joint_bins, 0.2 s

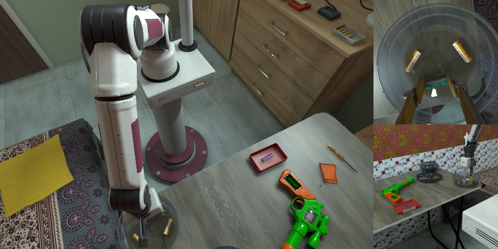R joints 27 52 91 0 37 -25, 524 -258 25, 0 0 -100, -4 -100 0, 50. Camera 706 -176 781, -51 20 -84, 44 90 -5

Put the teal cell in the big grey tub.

128 128 128 127 128 129 115
